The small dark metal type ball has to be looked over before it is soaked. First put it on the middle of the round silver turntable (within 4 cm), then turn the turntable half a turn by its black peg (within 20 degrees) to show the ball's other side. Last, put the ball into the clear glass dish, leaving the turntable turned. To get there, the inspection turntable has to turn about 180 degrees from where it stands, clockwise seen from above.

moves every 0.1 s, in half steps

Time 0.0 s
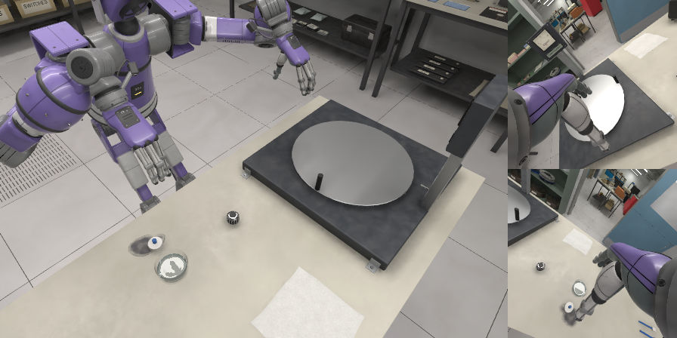C547 R445636381500600500571500429096t515488623i521606624m504606625r487607622e366630390 L532639466500600500429500571096t515512623i521394624m504394625r487393622e517635544

hold
R500506500 L500506500
R500518500e500514498 L500518500e503526492
R500532498e502530496 L502532498e503546484
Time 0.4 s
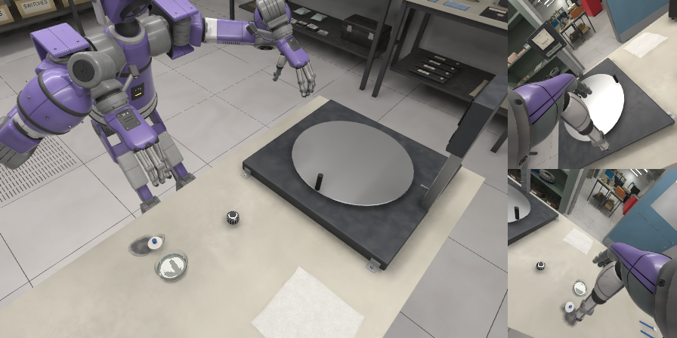C547 R445639381500600500571500429096t515488623i521606624m504606625r487607622e365631390 L532642467500600500429500571096t515512623i521394624m504394625r487393622e517637544

R502544498502500502500e502542494 L500544498502500502500e505558482
R502550498e501546494 L500550500e505560488
R500558500e499552494 L500558500e505568490
R498550502e498552496 L500552500e503562490
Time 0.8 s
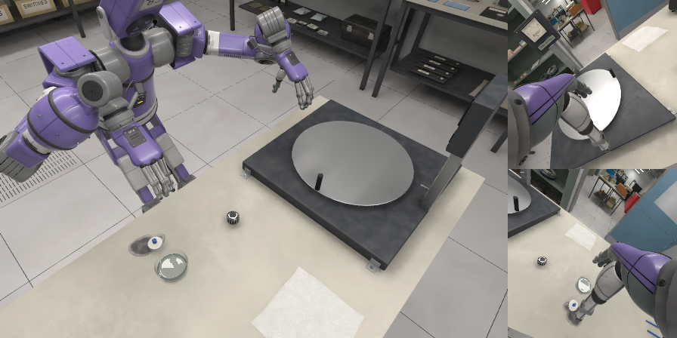C547 R445648381499600501571501429096t515488623i521606624m504606625r487607622e365641388 L532651466499600501429499571096t515512623i521394624m504394625r487393622e518650541

R500540500e500544496 L500542500e503552492
R500534500e500538496 L500534500e504542494
R500540500e500540496 L500540500e504546494
R500544500500500500500e500544496 L500542500e503550492
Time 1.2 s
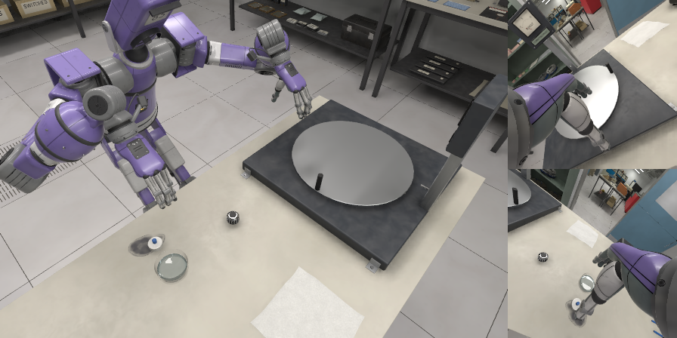C547 R445658381499600501571501429096t515488623i521606624m504606625r487607622e366650388 L532661466499600501429499570096t515512623i521394624m504394625r487393622e519661540

R500540500e500542496 L500538500e503546492
R500540500e500540496 L500540500e502544494
R500536500e500538496 L500538500e502544494
R500536500e500538496 L500538500e502544494
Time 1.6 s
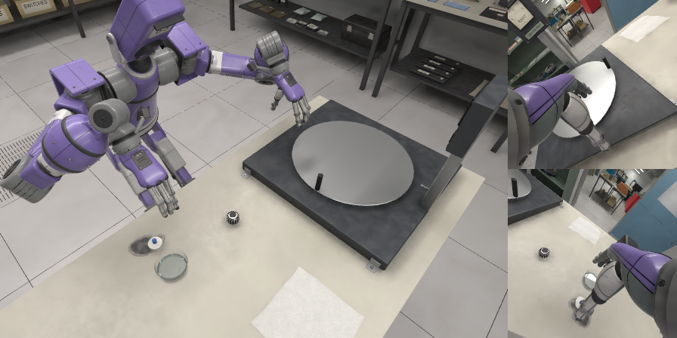C547 R445666381499600500571501429096t515488623i521606624m504606625r487607622e366658387 L532669466499600500429499570096t515512623i521394624m504394625r487393622e520670539

R500536500e500538496 L500536500e502542494
R500536502e500536496 L500534500500500498500e502542494
R500530502e500534496 L500530500e505540492
R500518500498500498500e504528494 L498520500e505532488
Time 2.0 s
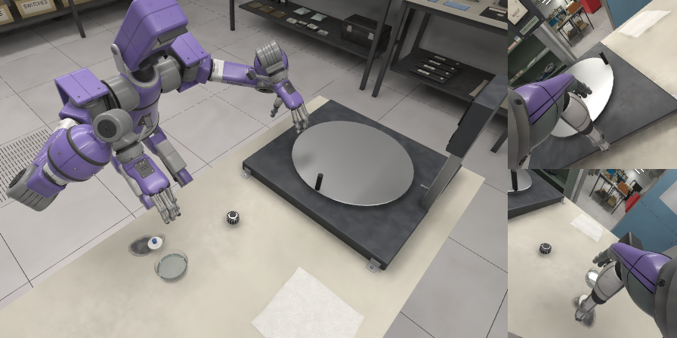C547 R445673381499600500571501429096t515488623i521606624m504606625r487607622e366666386 L532676466500600500429500570096t515512623i521394624m504394625r487393622e520679537

L498506502e505518490
R500500500 L500498500498500500500
hold
hold
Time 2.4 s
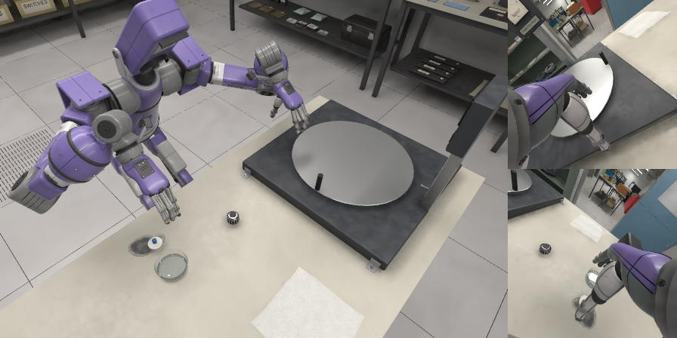C547 R445673381500600500571499429096t515488623i521606624m504606625r487607622e367668386 L532676466500600500429500570096t515512623i521394624m504394625r487393622e521681536

L500502500
R492502495 L497502494t500497501i500503501m500504500r500504500
R473500484500504500500 L486504477t500491501i500509501m500509500r500510500e503490488
R453500466500510500500 L474506456t500488501i500511501m500512500r500512500e506480478
R430500450500516500500 L459508434500498500500t500489500i500512500m500512500r500512500e507468464
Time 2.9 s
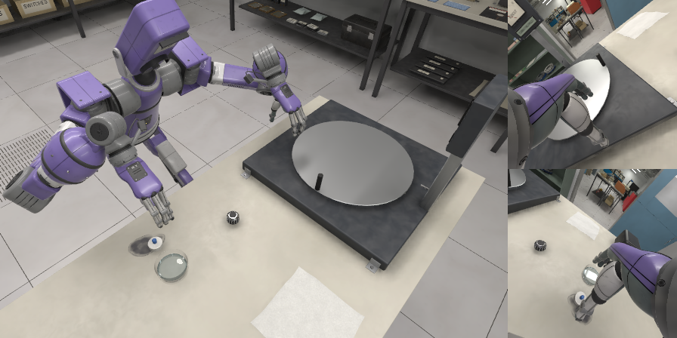C547 R441673379500600500569499428096t515488623i521606624m504606625r487607622e361668386 L530677463500600500429500570090t515506624i521401626m504400625r487400622e521679534

R415500441500520500500 L453508420t500489500i500511500m500512500r500512500e506460450
R403498436500526500500 L448508407500498500500t500488500i500511500m500512500r500512500e503452438
R405498436500528500500 L450508405500496500500t500496500i500501500m500501500r500505500e499448436
R405498434500528502500 L450508405t501484499i500507500m500503500r500504500e494444433
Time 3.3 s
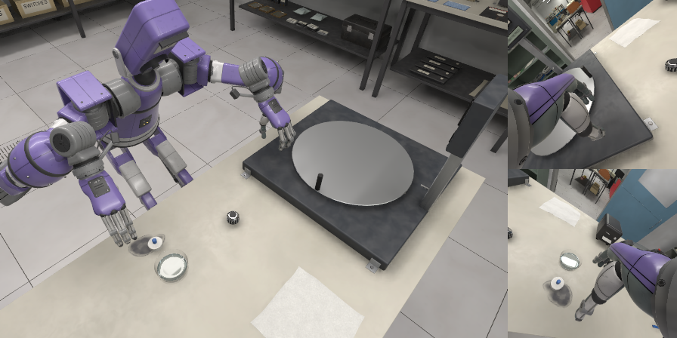C547 R421673365500600500555499416096t515488623i521606624m504606625r487607622e344665392 L519679443500600501427500569061t515491624i521415626m504415625r488416622e522669521

R407500436500528500500 L447508411498496500500t500498500i500503500m500503500r500503500e490450431
R407500440500526500500e439482537 L445508411t500497500m500505500e481468420
R410500444500522500500 L445510409498498500500t500496500i500503500m500502500e473486411
R430496454500516500500 L445506409498496500500t501479497i500511499m500505499
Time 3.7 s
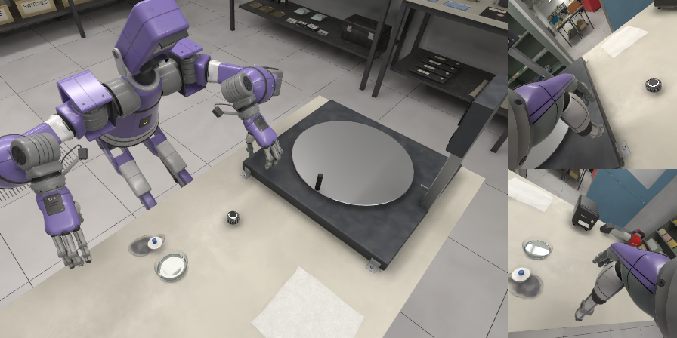C547 R401672352500600500539500408096t515488623i521606624m504606625r487607622e331662399 L508680425500600500426500567052t515485624i521419626m504418625r488419622e518662505

R449500466500510502500 L443512409t500501500i500501500m500502500
R475498482 L445514411498498500500m500501500
L445526411498498500500e450492422
L447532411500496500500e448480429
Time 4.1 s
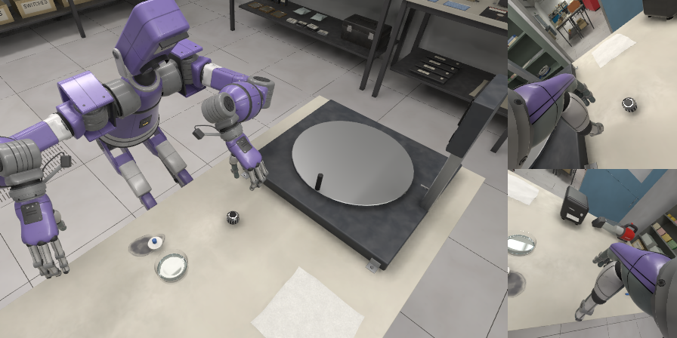C547 R394672348500600500535500406096t515488623i521606624m504606625r487607622e328661401 L497684406500600500424500566050t515485624i521420626m504420625r488419622e509661486

L453536418e447486437
R500502500 L467542439498498500500
L481542460
L495528484
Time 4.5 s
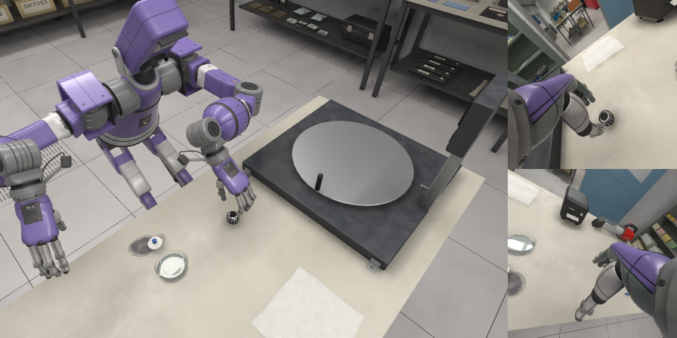C547 R394672348500600500535500406096t515488623i521606624m504606625r487607622e328660402 L489692392500600501423500564051t515486624i521420626m504420625r488419622e500661476

hold
hold
L500514500
L500530498
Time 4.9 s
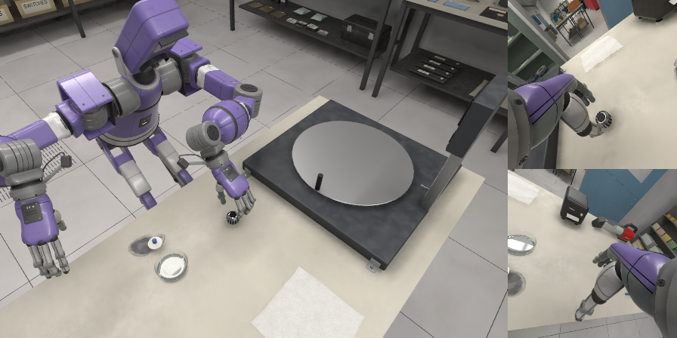C547 R394672348500600500535500406096t515488623i521606624m504606625r487607622e328660402 L489694392500600500423500564051t515486624i521420626m504420625r488419622e500662476

L500544496
L502548496
L500544498
L500532500
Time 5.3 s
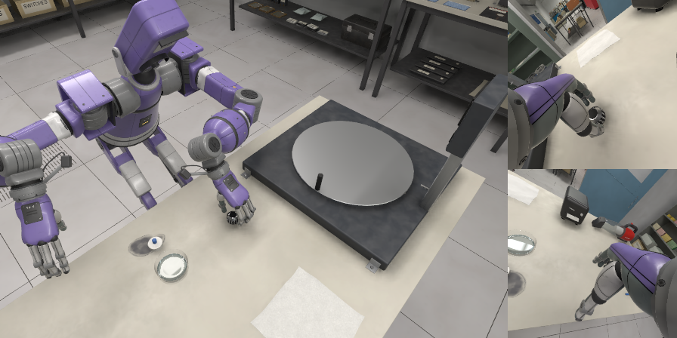C547 R395672348500600500535500406096t515488623i521606624m504606625r487607622e328660402 L489703391500600500423500564051t515486624i521420626m504420625r488419622e500667476

L500518502
hold
hold
hold
Lt500494500i500506500m500505500r500506500
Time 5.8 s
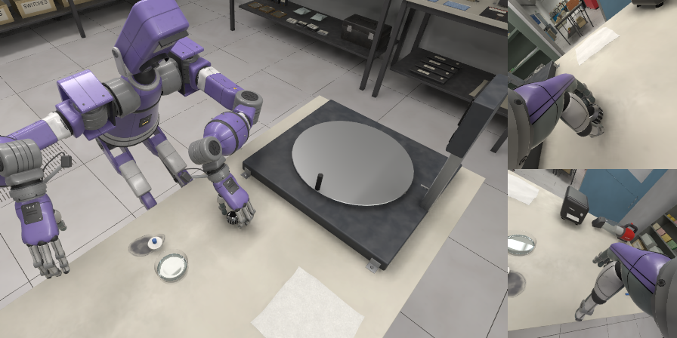C547 R395672348500600500535500406096t515488623i521606624m504606625r487607622e328660402 L489705391500600500423500564051t515486624i521420626m504420625r488419622e500669476

Lt500488500i500511500m500511500r500511500
Lt500488500i500512500m500512500r500512500
Lt500493500i500505500
Lt500497499i500503499m500500499r500506500
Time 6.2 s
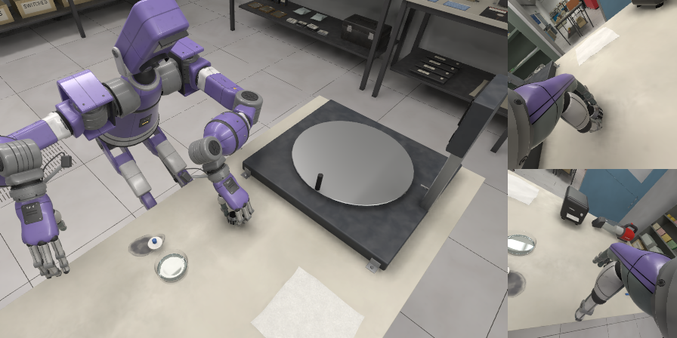C547 R395672348500600500535500406096t515488623i521606624m504606625r487607622e328660402 L489705391500600500423500564031t515477625i521430626m504431626r488432622e500668476

Lt500493498i500504498m500499499r500503500
Lt500490497i500506498m500501499
hold
L500486500t501495499i500505499r500501500
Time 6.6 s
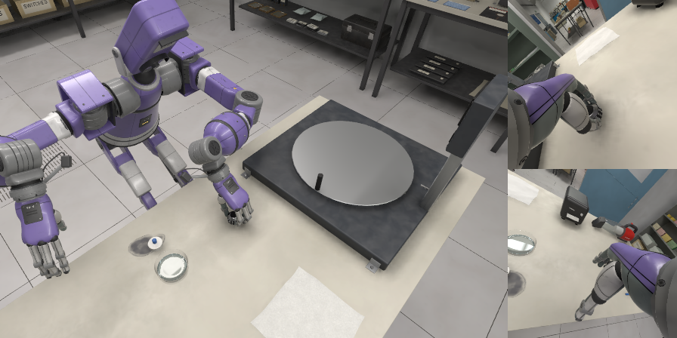C547 R395672348500600500535500406096t515488623i521606624m504606625r487607622e328660402 L489705391500600500423500564030t515475624i521430625m504429625r488434622e500668476

L500462500e500474496
L502434500500496500500e499456494
Re500500500 L506408502500492500500
L515396507500490500500
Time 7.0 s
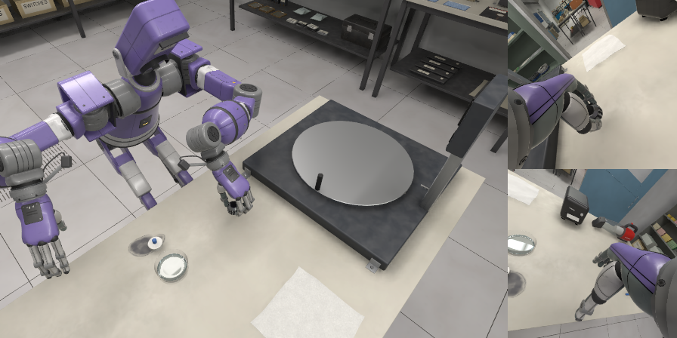C547 R395672347500600500535500406096t515488623i521606624m504606625r487607622e328661402 L490690391500600500421500561030t515475624i522430625m504430625r488435622e499661475

L531398519500488500500
L550418530502486500500
L571434536500484500500e522456530
L585454545500484500500e533460543
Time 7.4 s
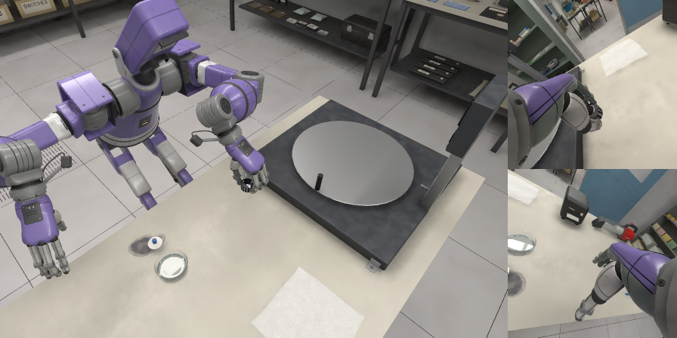C547 R395672347500600500535500406096t515488623i521606624m504606625r487607622e328660402 L499675397500600500416500554030t515475624i522430625m504430625r488435622e501650479

L592476552500484500500e538478553
L596490554500482500500
L598500552502482500500
L600500551500482498500
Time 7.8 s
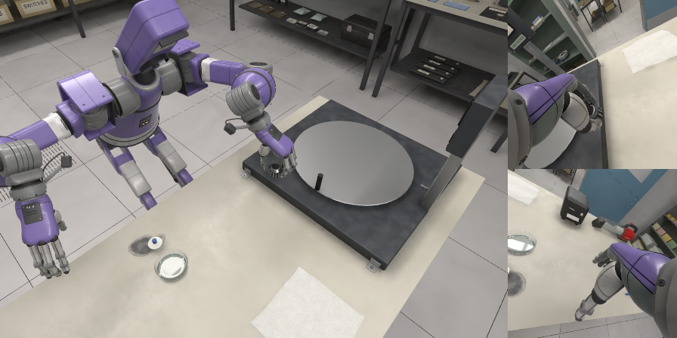C547 R395672348500600500535500406096t515488623i521606624m504606625r487607622e328660402 L522671409500600500409500542030t515475624i522430625m504430625r488435622e509648489

L600502553500480498500
L596502552500480500500e525500542
L592498552500482500500
L594496552500482500500
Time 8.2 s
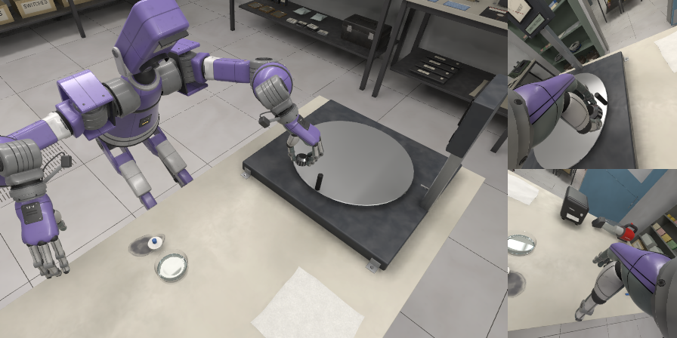C547 R395672348500600500535500406096t515488623i521606624m504606625r487607622e328660402 L542671420500600500404500529030t515475624i522430625m504430625r488435622e514648498

L598496554500482500500
L596500552500482498500
L598500554500482498500
L598504554500482498500
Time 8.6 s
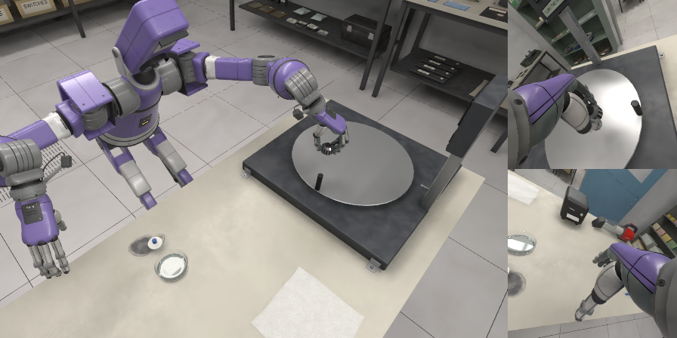C547 R395672348500600500535500406096t515488623i521606624m504606625r487607622e328660402 L562671431500600500401500516030t515475624i522430625m504430625r488435622e516649503

L596504550500484500500t501493499i499506500m500503500
L596514548500484500500t501491498i499506499m500503499
L592528548500486498500t501490498i499507499
L579552541500486498500
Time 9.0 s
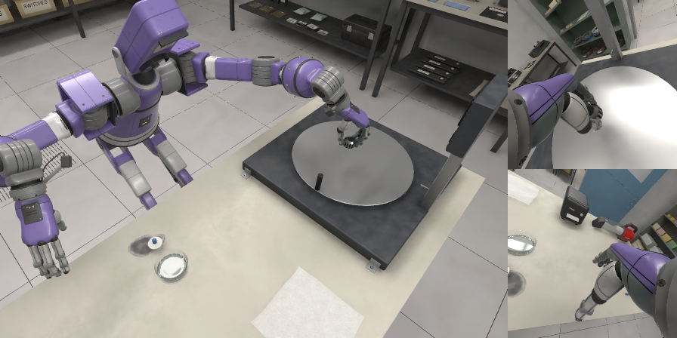C547 R395672348500600500535500406096t515488623i521606624m504606625r487607622e328660402 L582676442499600500400499505030t516475624i521431625m504430625r488435622e516649502

L556574527500488498500t501489498i500508498m500503499r500501500
L533578513500490498500
L514562503
L502538500
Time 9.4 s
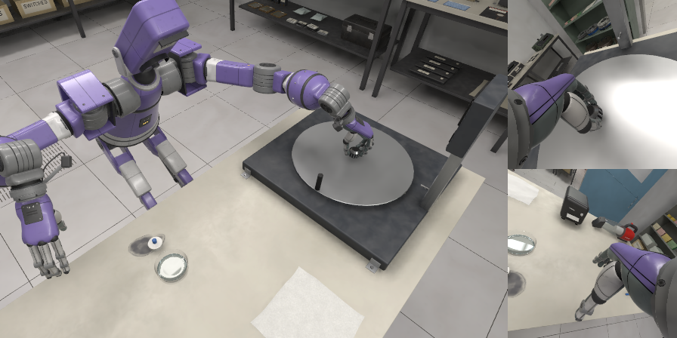C547 R395672348500600500535500406096t515488623i521606624m504606625r487607622e328660402 L588690444500600500400500500029t516475624i521431625m504430625r488436622e517656502

L498516500
hold
hold
Lt501492499i499505499
L500498498t500497500i500502500m500501500
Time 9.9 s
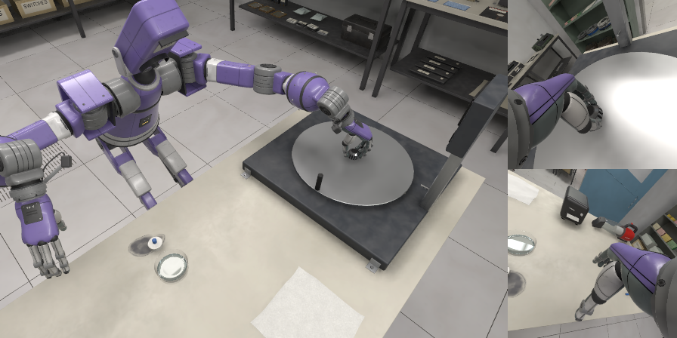C547 R395672348500600500535500406096t515488623i521606624m504606625r487607622e328660402 L588691444500600500400500500030t515475624i521431625m504430625r488436622e517657503

Lt500501500i500499500m500499500r500499500
Li500499500m500498500r500498500
Lt500502500i500498500m500498500r500497500
L500498502t500502500i500498500m500497500r500497500
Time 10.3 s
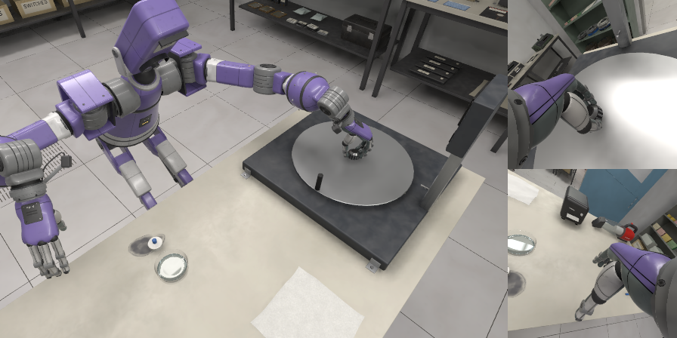C547 R395672348500600500535500406096t515488623i521606624m504606625r487607622e328660402 L588691444500600500400500500033t515477624i521429626m504429625r488434622e517657503

L500496502t500506500i500494500m500494500r500493500
L500492502t500506500i500494500r500489500
L500478500498498500500
L498460498496494500500
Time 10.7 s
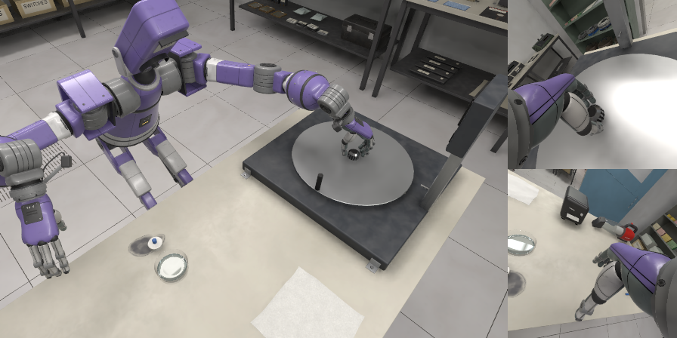C547 R395672348500600500535500406096t515488623i521606624m504606625r487607622e328660402 L588688444500600500400500499045t515483624i521423626m504423625r488424622e517656503

L494444496492484499500
L489438493486474499500
L479442484482468498500
Re500502500 L472454478482466498500e487472485
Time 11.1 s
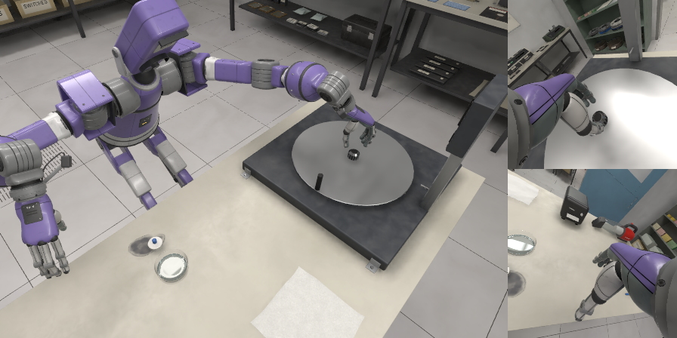C547 R395672348500600500535500406096t515488623i521606624m504606625r487607622e328660402 L586676442502600490402500483046t515484624i521423626m504423625r488422622e515650500

L468468471484468499500
L467478467484468499500
L465488465482468498500
L463494465482466498500
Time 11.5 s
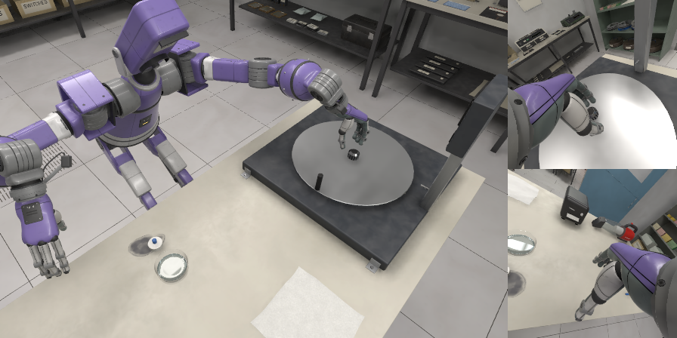C547 R395672348500600500535500406096t515488623i521606624m504606625r487607622e328660402 L579671435507597479408498460046t515484624i521423626m504423625r488422622e513647496

L461496465482466498500
L459496464482468498500
L461498465482468498500
L463502465482468498500
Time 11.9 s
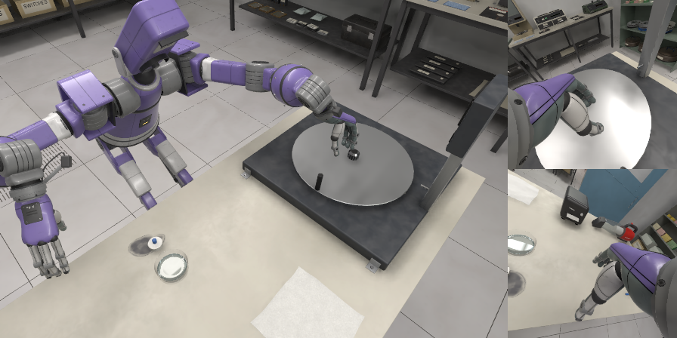C547 R395672348500600500535500406096t515488623i521606624m504606625r487607622e328660402 L571670428514594468420492440046t515484624i521423626m504423625r488422622e510648491

L463502465484468499500
L463504465484466499500
L463504465482466498500
L463508463482468498500
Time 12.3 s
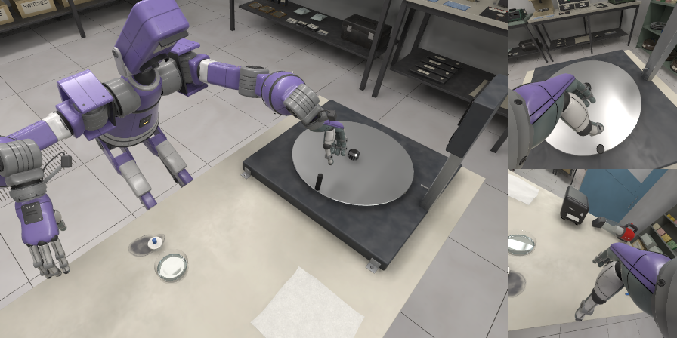C547 R395672348500600500535500406096t515488623i521606624m504606625r487607622e328660402 L565670421523590462435485426046t515484624i521423626m504423625r488422622e505648483

L459512460482468498500
L457518458482468498500
L461532465482468498500
L470546473484470499500
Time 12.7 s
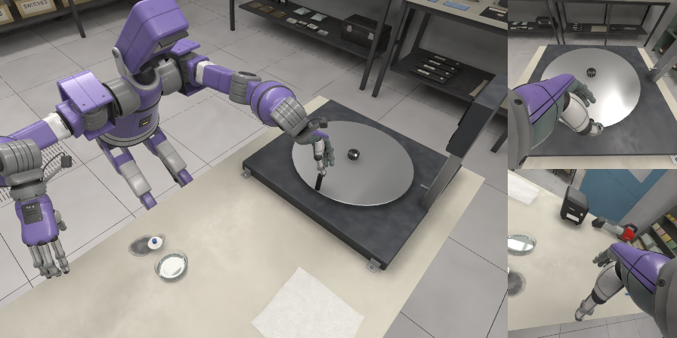C547 R395672348500600500535500406096t515488623i521606624m504606625r487607622e328660402 L556673412533584457453475415046t515484624i521423626m504423625r488422622e498650475

L485554487490478499500
L496548496496490500500e508522503
L500530500
hold
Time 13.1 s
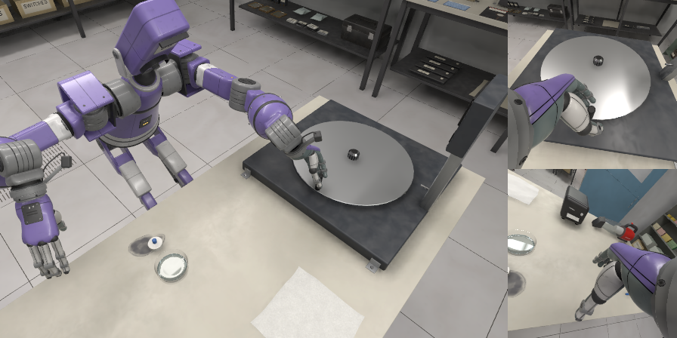C547 R395672348500600500535500406096t515488623i521606624m504606625r487607622e328661402 L554683410540581457464470411046t515484624i521423626m504423625r488422622e498655475

L500500500
hold
Lt500495500i500503500m500502501r500503500
Lt500490500i500509500m500508501r500508500
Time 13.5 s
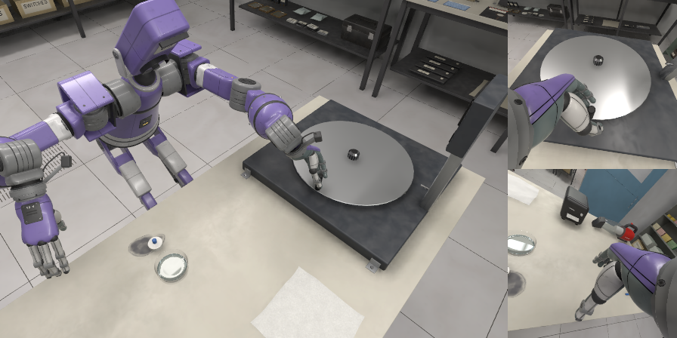C547 R395672348500600500535500406096t515488623i521606624m504606625r487607622e328661402 L554684410539581457464470412045t515483624i521423626m504423625r488422622e498655475

Lt500487500i500513500m500512500r500512500
Lt500488500i500513500m500513500r500512500
Lt500489500i500513500m500513500r500512500
Lt500494500i500507500m501500500r500505500
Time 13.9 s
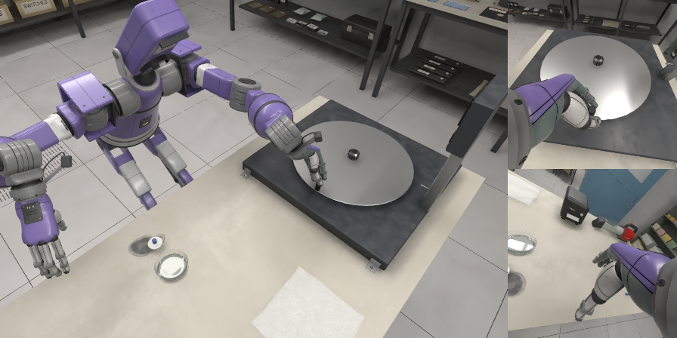C547 R395672348500600500535500406096t515488623i521606624m504606625r487607622e328661402 L554684410539581457464470411016t515468625i521438626m503435627r488437622e498655475

Lt500496500i500505500r500506500
Lt500498499i499503499m500505498r500507500
Lt500495498i499505498m500508499r500507500
hold
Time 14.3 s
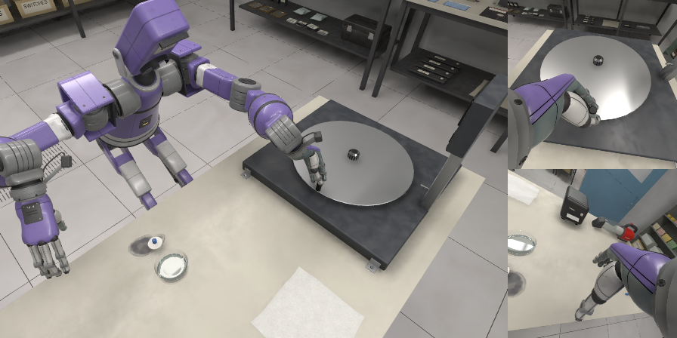C547 R395672348500600500535500406096t515488623i521606624m504606625r487607622e328661402 L554684410539581457464470412012t515466624i521442626m504436626r487445622e498655475

L498500500t500494498i500505498
L490498505500506502500t501492497m500505498
L481498516504512504500t501491497i500505498
L473496532507520507500t500491497i499506498m500506497
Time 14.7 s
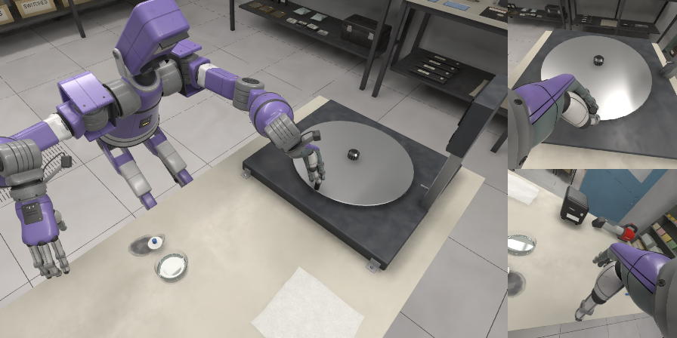C547 R395672348500600500535500406096t515488623i521606624m504606625r487607622e328661402 L552684412537582456461471413011t515465624i521443625m504436626r488447622e502656478

R500500500 L466492543509526509500t500490497
L465490553511530509500t501491497m501507497e550506570
L467490559513534509500e548488576
L471494564515534507500e542478576
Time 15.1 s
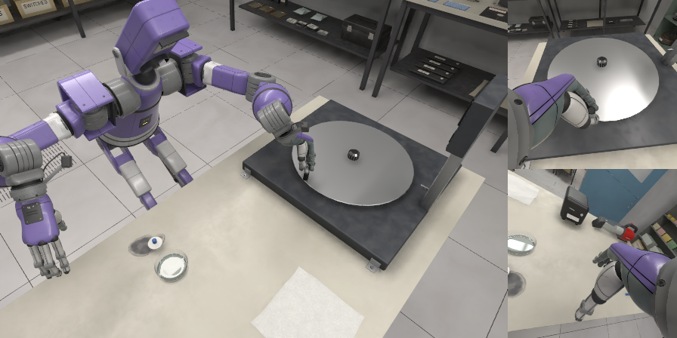C547 R395672347500600500535500406096t515488623i521606624m504606625r487607622e328660402 L546683420525587457447475419009t514465623i521444625m504436626r488447622e512658492

L474498566517534507500e536480577
L480496567517536507500e530478575
L484496565517536507500e524474574
L490496565518536505500e518466574
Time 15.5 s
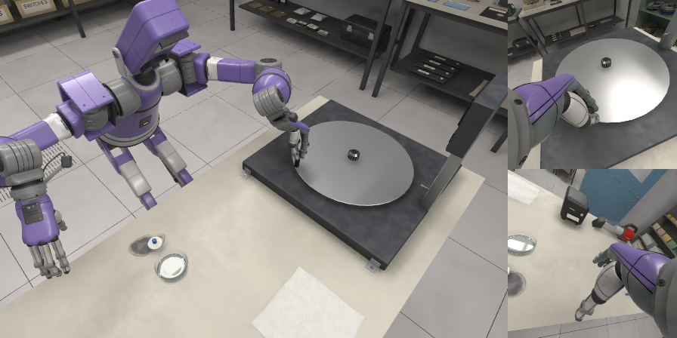C547 R395672348500600500535500406096t515488623i521606624m504606625r487607622e328661402 L540683436509593464427482434007t515463623i521445625m504437626r488447622e519653508

Re496494504 L494498566518534504500t501493498i500503499m500508497e512464573
L500500566518534504500e508464575
L504500571520534504500e504466577
L510500567518534502500e502480570
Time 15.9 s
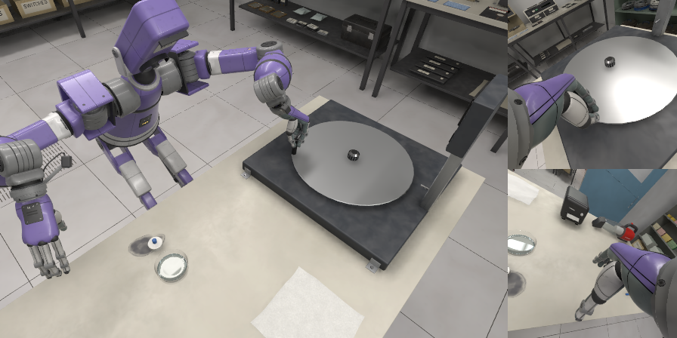C547 R395672348500600500535500406096t515488623i521606624m504606625r487607622e328660402 L540683450500597475413488453006t516462623i521446624m504437626r488447622e521646524

L517500566518534500500m500508497e502498568
L521500564518534498500e501504564
L525498562516534497500t499495498e497504564
L527496556516534495500t499495499
